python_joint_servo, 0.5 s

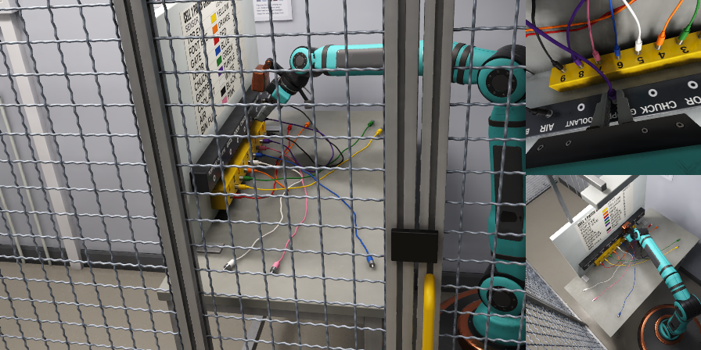R joints 0 0 97 21 45 -32, 802 53 180, 62 25 -74, -37 93 0, 13. Camera -253 1452 901, 54 -70 -47, -82 -57 -9
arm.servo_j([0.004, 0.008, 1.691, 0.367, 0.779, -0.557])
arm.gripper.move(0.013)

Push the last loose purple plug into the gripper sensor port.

arm.servo_j([-0.007, 0.036, 1.665, 0.362, 0.760, -0.540])
arm.gripper.move(0.000)
